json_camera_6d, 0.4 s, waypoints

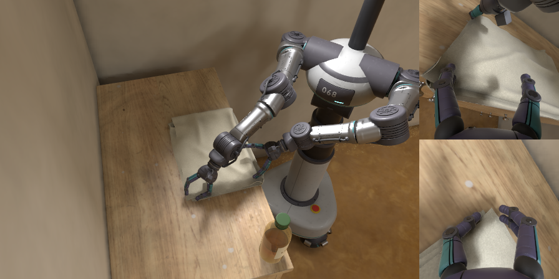R -47 156 1014, -56 80 19, -83 -53 -18, 24, tips 0 -17 95, 8 18 97, -8 18 97. L 120 65 1068, -86 43 25, -38 -89 24, 83, tips 0 49 96, 8 -48 97, -8 -49 96. Camera 1790, 0 -62 -78
{"right": {"position": [-0.047, 0.156, 1.014], "rotation": [0.042, 0.263, -0.964, -0.827, -0.532, -0.181], "gripper": 0.024, "thumb": [0.000, -0.017, 0.095], "index": [0.008, 0.018, 0.097], "middle": [-0.008, 0.018, 0.097]}, "left": {"position": [0.120, 0.065, 1.068], "rotation": [-0.331, -0.113, -0.937, -0.378, -0.894, 0.242], "gripper": 0.083, "thumb": [0.000, 0.049, 0.096], "index": [0.008, -0.048, 0.097], "middle": [-0.008, -0.049, 0.096]}}

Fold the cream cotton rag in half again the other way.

{"right": {"position": [-0.055, 0.159, 1.017], "rotation": [0.061, 0.243, -0.968, -0.821, -0.539, -0.187], "gripper": 0.027, "thumb": [0.000, -0.020, 0.097], "index": [0.008, 0.018, 0.097], "middle": [-0.008, 0.019, 0.096]}, "left": {"position": [0.111, 0.068, 1.069], "rotation": [-0.334, -0.102, -0.937, -0.379, -0.896, 0.232], "gripper": 0.083, "thumb": [0.000, 0.049, 0.096], "index": [0.008, -0.048, 0.097], "middle": [-0.008, -0.057, 0.092]}}
